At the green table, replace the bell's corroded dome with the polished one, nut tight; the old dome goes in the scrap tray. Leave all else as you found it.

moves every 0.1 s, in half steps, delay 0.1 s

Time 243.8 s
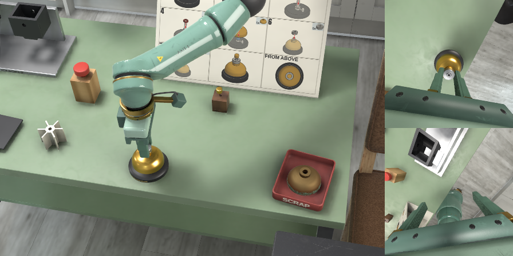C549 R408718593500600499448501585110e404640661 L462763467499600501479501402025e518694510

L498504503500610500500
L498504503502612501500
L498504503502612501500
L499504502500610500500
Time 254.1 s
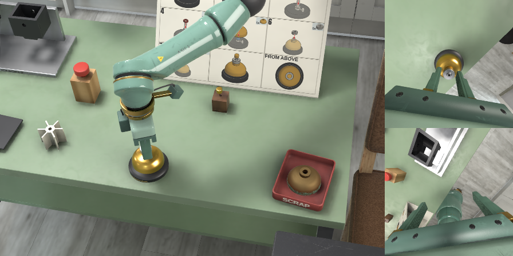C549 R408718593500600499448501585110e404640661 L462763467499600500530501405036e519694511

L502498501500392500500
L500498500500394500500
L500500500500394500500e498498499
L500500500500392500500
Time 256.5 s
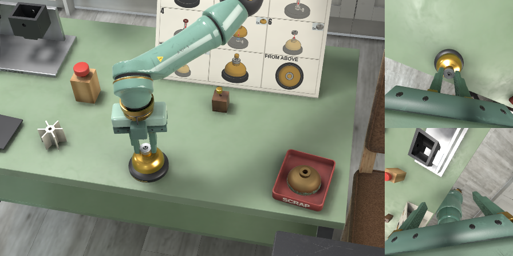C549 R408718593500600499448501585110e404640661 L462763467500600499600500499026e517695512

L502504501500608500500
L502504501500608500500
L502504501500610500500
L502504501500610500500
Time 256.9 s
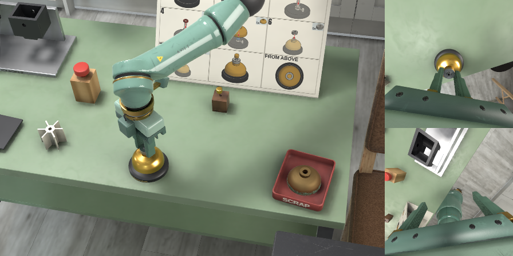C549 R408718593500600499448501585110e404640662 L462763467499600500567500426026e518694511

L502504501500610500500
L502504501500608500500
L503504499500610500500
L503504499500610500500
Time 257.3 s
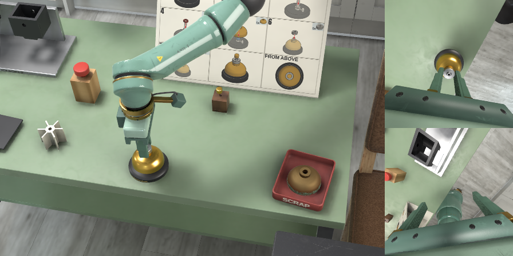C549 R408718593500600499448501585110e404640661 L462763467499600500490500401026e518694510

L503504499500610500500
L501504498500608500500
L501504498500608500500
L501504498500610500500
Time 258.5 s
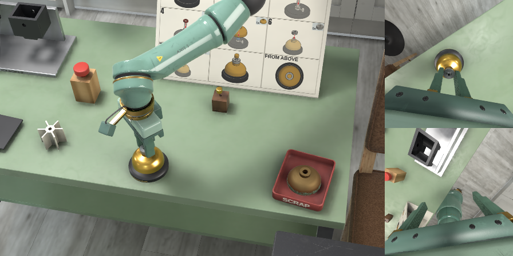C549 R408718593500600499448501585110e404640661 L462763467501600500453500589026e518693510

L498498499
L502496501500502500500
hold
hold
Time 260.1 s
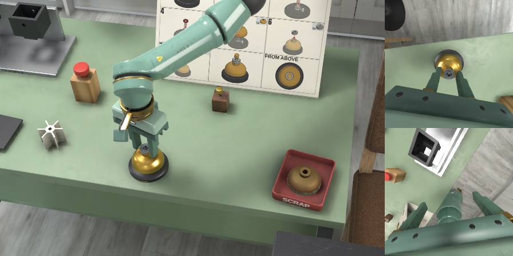C549 R408718593500600499448501585110e404640662 L462763467501600501412500547036e519693509

L499498502500392500500
L499498502500394500500
L502498501500392500500
L502500501500392500500
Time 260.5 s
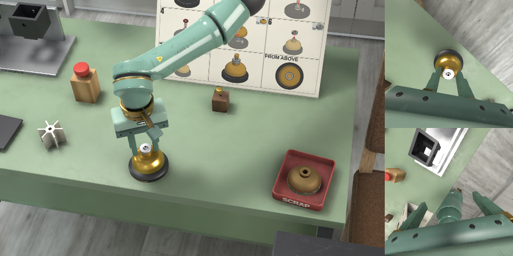C549 R408718593500600499448501585110e404640661 L462763467500600501406500466036e518693510

L502498501500394500500
L502498501501394498500
L502498501501392498500e499496497
L501498503500392500500
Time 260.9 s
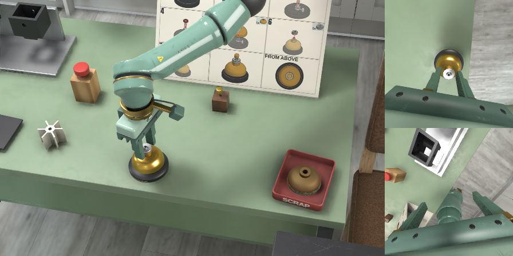C549 R408718593500600499448501585110e404640661 L462763467499600501451500413036e518694510

L502498501500394500500
L502500501500392500500
L500498500500392500500
L500498500500392500500
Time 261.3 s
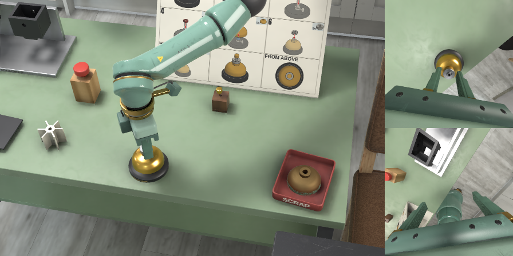C549 R408718593500600499448501585110e404640662 L462763467499600500531500405036e519694510

L500498500500392500500
L500498500500392500500
L500498500500392500500
L502500501500394500500
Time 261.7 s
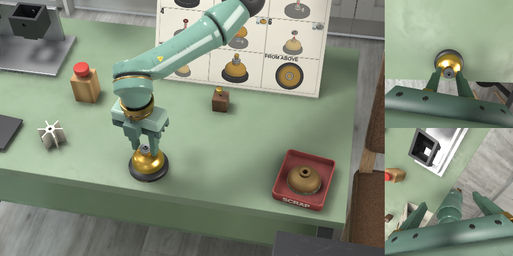C549 R408718593500600499448501585110e404640662 L462763467499600499595500468036e518695511

L502500501500394500500
L500498500500392500500
L500498500500394500500e501498498
L503498499500394500500
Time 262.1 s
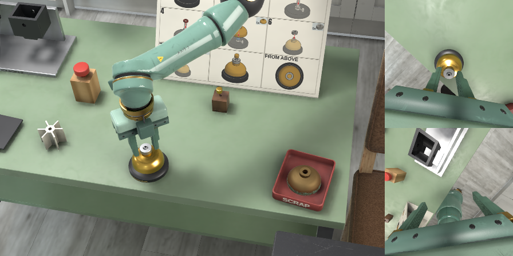C549 R408718593500600499448501585110e404640662 L462763467500600499588500548036e518696512

L503498499500394500500
L502498501500400500500
L502498501498438499500
L502500501498478499500
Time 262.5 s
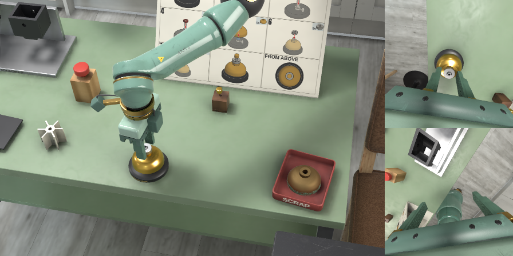C549 R408718593500600499448501585110e404640662 L462763467501600500527500596036e518696512

L499500502
L499498502500500500484
L500498500
hold
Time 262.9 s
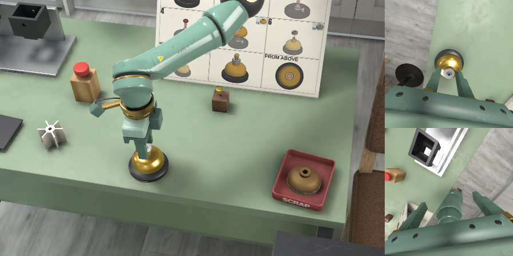C549 R408718593500600499448501585110e404640662 L462763467501600499518500598036e518696512

hold
hold
L500500500499502502492
hold
L500500500500500500500
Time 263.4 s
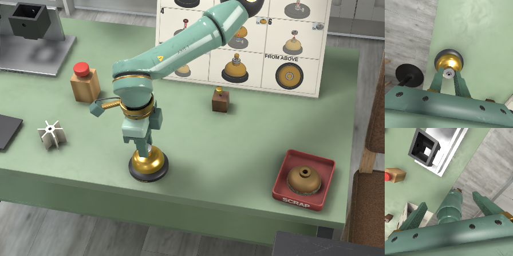C549 R408718593500600499448501585110e404640662 L462763467501600499518500598026e518696512

hold
hold
L502502501500542500500
L502504501500584500500
L502506501500598500500
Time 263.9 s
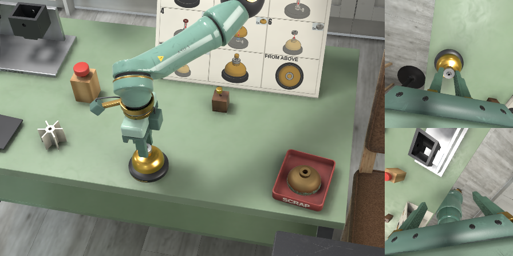C549 R408718593500600499448501585110e404640662 L462763467501600499531500595026e518696512

L502506501500600500500
L502506501500600500500
L502506501500602500500
L502506501500602500500
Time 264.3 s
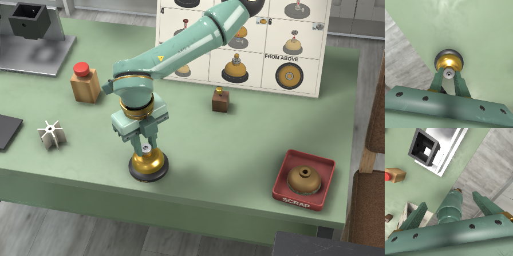C549 R408718593500600499448501585110e404640662 L462763467500600499587500549026e518696511

L502506501500600500500
L502506501500600500500
L502506501500600500500
L502506501500600500500
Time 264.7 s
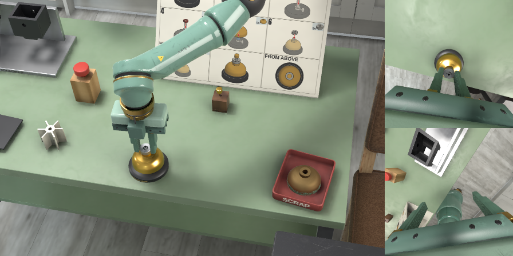C549 R408718593500600499448501585110e404640662 L462763467499600499597501475026e518695511

L502506501500600500500
L502508501500602500500
L502508501500602500500
L503508499501600498500
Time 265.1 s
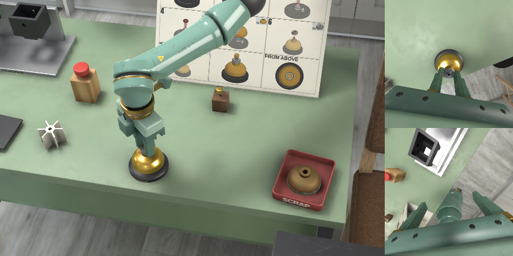C549 R408718593500600499448501585110e404640662 L462763467498600500553501415026e519695511

L503508499499600497500e498492496
L503510499498600499500
L503512499500602500500
L503512499500600500500
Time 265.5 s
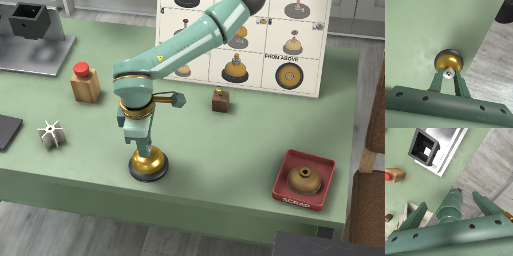C549 R408718593500600499448501585110e404640662 L462763467499600501479500402026e518693510

L503514499500600500500
L503514499498600499500
L503516499498598499500
L503516499500588500500
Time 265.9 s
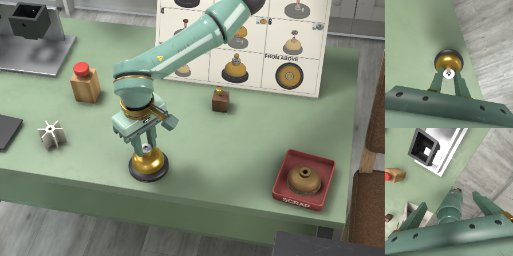C549 R408718593500600499448501585110e404640662 L462763467499600501417500443026e519693510

L503518499500578500500
L502518501501574498500
L502514501499572497500
L502514501500572500504
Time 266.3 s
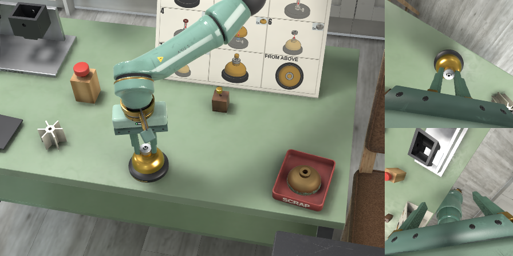C549 R408718593500600499448501585110e404640661 L462764467500600501400500502025e518693510

L502514501500572500500
L502514501500572500500
L502514501500574500500
L502514501501576498500
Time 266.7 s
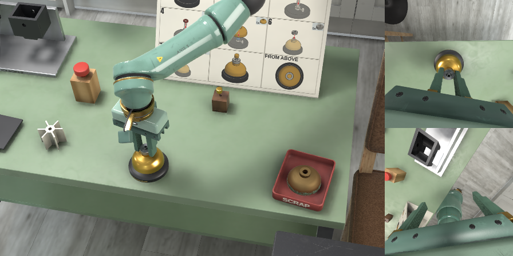C549 R408718593500600499448501585110e404640661 L462764467500600500411500546025e518693510

L502510501501570498500
L502508501500544500500
hold
hold
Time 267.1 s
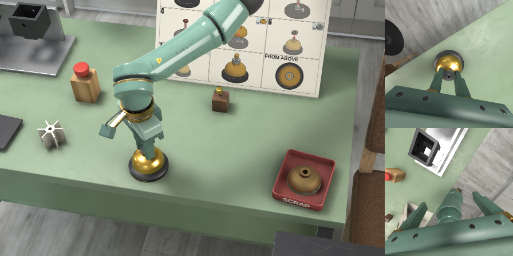C549 R408718593500600499448501585110e404640662 L462765467501600500447500585026e518693510

L503508499500528500490
L502510501500550500500
L503510499500536500500
hold
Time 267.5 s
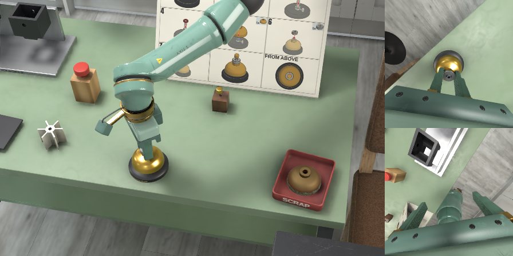C549 R408718593500600499448501585110e404640662 L462765467500600500464500593025e518693510

L504508500499506497500
hold
hold
hold
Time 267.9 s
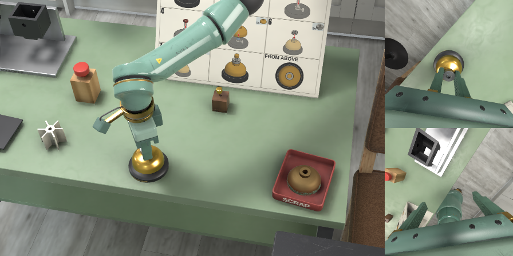C549 R408718593500600499448501585110e404640662 L462765467501600500469500595025e518693510

L503506499
L503504499500502500515
hold
hold
hold
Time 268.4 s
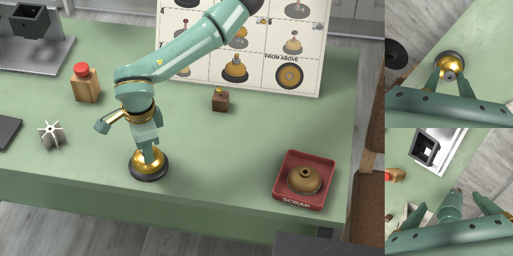C549 R408718593500600499448501585110e404640661 L462766467501600500469500595040e518693510

hold
hold
hold
L502484501500500500496
L502466504
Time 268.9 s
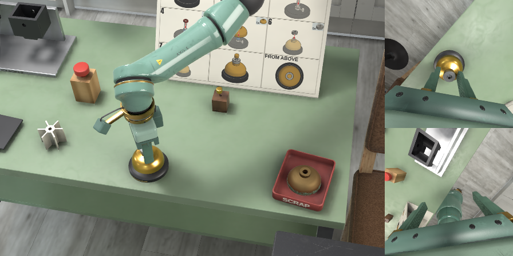C549 R408718593500600499448501585110e404640662 L462766467501600500470500595040e518693510

L505454508
L512452515e538486482
L529464533
L547482552501498498500
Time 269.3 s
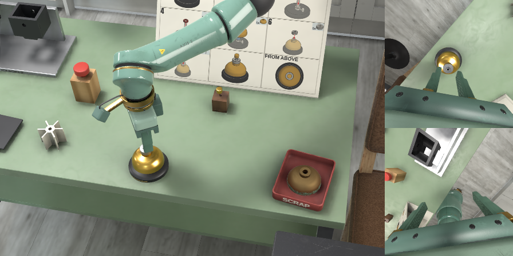C549 R408718593500600499448501585110e404640662 L463757468501600499470501595036e524691507

L562496566
L571502574503498499500
L576506578503496499500
L578506579
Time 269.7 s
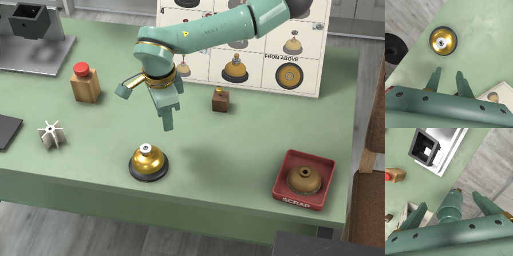C549 R408718593500600499448501585110e404640661 L475755481501600499469501595036e544691504

L574506577503498499500
L570504572503498499500
L568504568503496499500
L565506566
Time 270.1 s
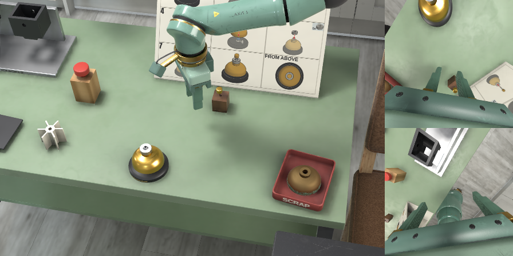C549 R408718593500600499448501585110e404640662 L491756498501600499467501594036e562684504

L552504552
L535500534
L520498520
L512498515
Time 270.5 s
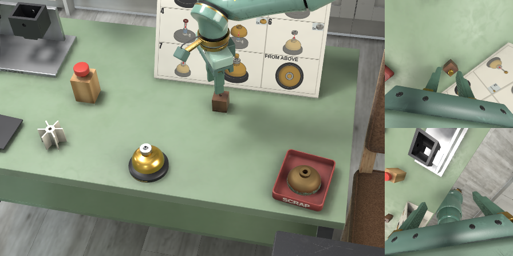C549 R408718593500600499448501585110e404640662 L502756508501600499465501594036e571677504

L508498510
L504500505500498500500
L503500502
hold
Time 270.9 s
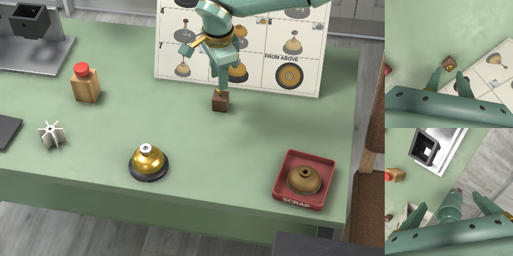C549 R408718593500600499448501585110e404640661 L504756511501600500465501594036e572675504

hold
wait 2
L499504502
L499512502
L501522503
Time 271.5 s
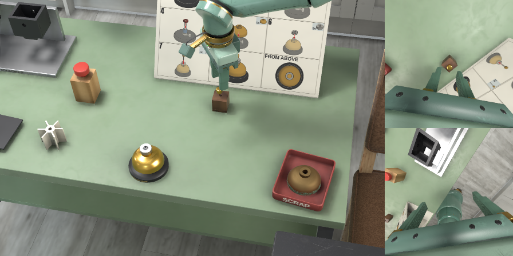C549 R408718593500600499448501585110e404640661 L504756511501600500465500594036e572675504

L501528503
L501528503
L501524503
L502518501
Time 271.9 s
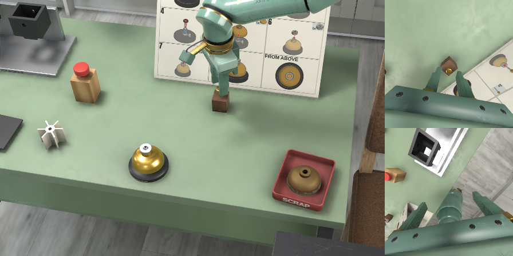C549 R408718593500600499448501585110e404640661 L504761511501600500465500594036e571679505

L500512500
L500506500
hold
hold
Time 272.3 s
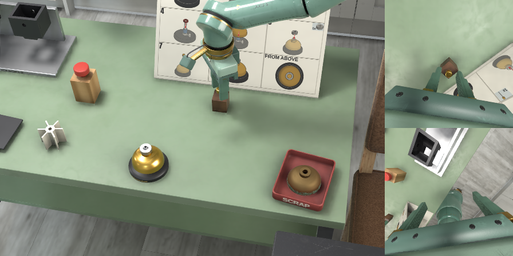C549 R408718593500600499448501585110e404640661 L504765511501600500465500594036e571681506

L500498500500500500475
hold
hold
hold
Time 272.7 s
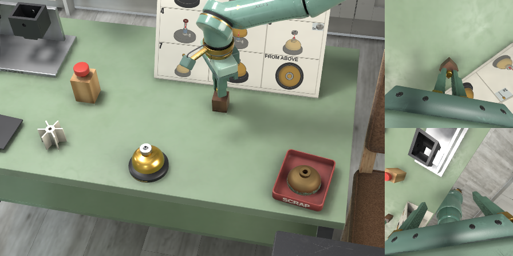C549 R408718593500600499448501585110e404640661 L504765511501600500465500594014e571681506

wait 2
L500490500
L500480500
L500466500
L501458498
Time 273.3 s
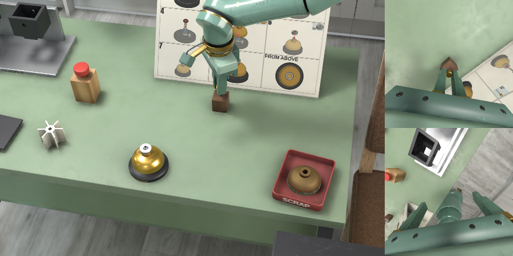C549 R408718593500600499448501585110e404640661 L504762511501600500465500594014e571680505

L501460498
L500470500
L500480500
L502488501
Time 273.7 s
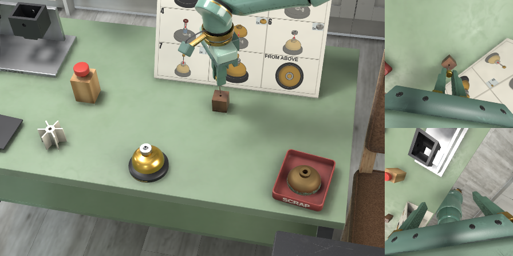C549 R408718593500600499448501585110e404640661 L504755511501600500465500594014e572675504

L502492501
hold
L499498502
hold
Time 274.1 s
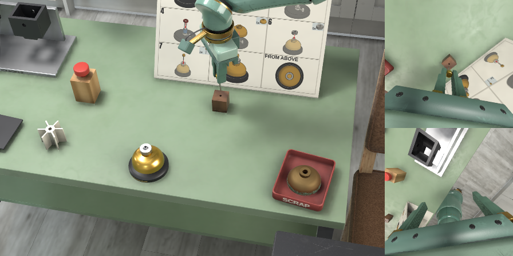C549 R408718593500600499448501585110e404640661 L504753511501600500465500594014e572673503

hold
hold
L498484499
L493468493
L477462480
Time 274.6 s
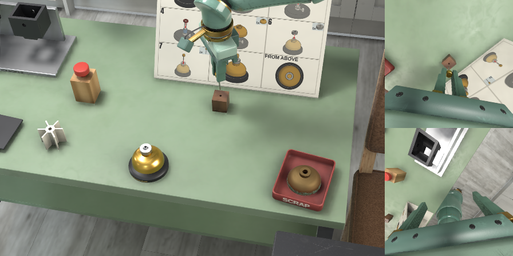C549 R408718593500600499448501585110e404640661 L504752511501600500465500593014e572673503

L462466463
L446478444
L436492430
L429498426
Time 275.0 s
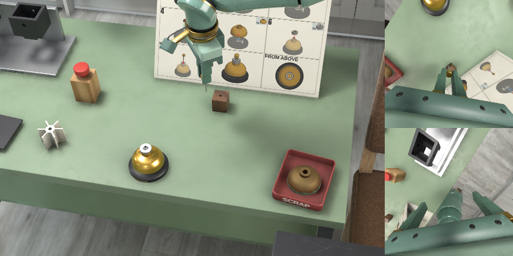C549 R408718593500600499448501585110e404640661 L494745501501600500465500594014e567676502

L426500423
L427502422
L428502423
L432502428
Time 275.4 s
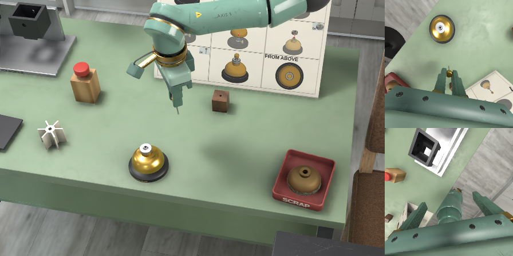C549 R408718593500600499448501585110e404640661 L478745484501600501465499594014e550686502

L438502434
L450502444
L463500457
L477500473
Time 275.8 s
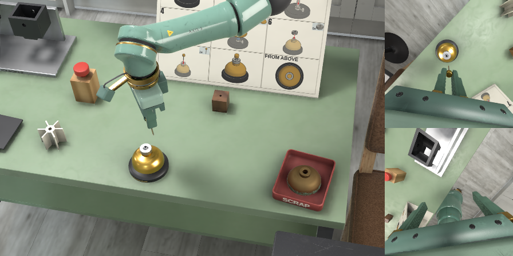C549 R408718593500600499448501585110e404639661 L465746471501600501465499594014e531688504

L485498483
L494498491
L496498495
hold
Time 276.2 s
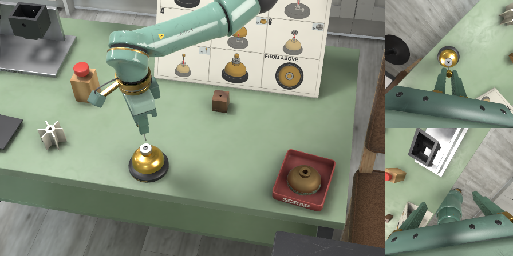C549 R408718593500600499448501585110e404640661 L462746468501600500465500594014e524687505

hold
hold
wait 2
L500504500
L500508500
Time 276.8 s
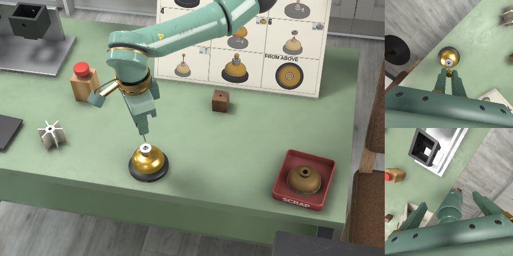C549 R408718593500600499448501585110e404640661 L462746467501600500465500594014e524687505

L500510500
L498510499
L498508499
hold
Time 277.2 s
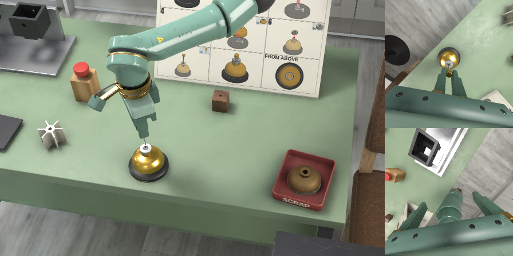C549 R408718593500600499448501585110e404640661 L462748467501600500465500594014e523688505

hold
L502500501
hold
hold
hold
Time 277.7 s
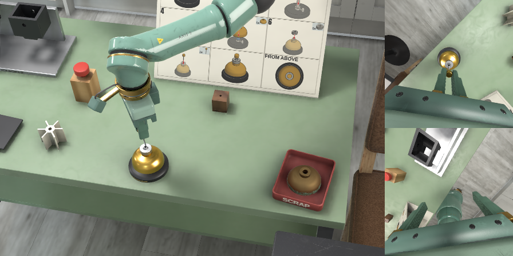C549 R408718593500600499448501585110e404640661 L462749467501600500465500594014e523688505

L499502502
L497506501
L499506502
L502506501
L503506499
